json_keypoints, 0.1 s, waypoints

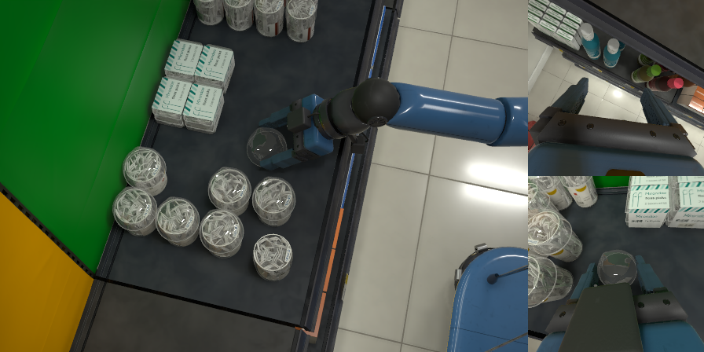R 775 -49 23, 74 20 -64, 26 -96 0, 68. L 505 649 54, 47 12 -87, 30 -95 3, 94. Camera 636 446 1101, 11 -37 -92, -97 -24 -2
{"right": {"points": [686.4, -72.9, 99.4, 763.9, -6.6, 22.3, 787.0, -91.6, 22.7]}, "left": {"points": [448.5, 634.5, 158.4, 522.1, 594.7, 55.2, 488.3, 703.6, 52.1]}}

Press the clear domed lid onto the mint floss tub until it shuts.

{"right": {"points": [687.7, -73.1, 100.9, 765.7, -11.4, 23.1, 786.0, -87.3, 22.9]}, "left": {"points": [448.4, 634.7, 158.4, 522.1, 595.0, 55.2, 488.3, 703.8, 52.2]}}
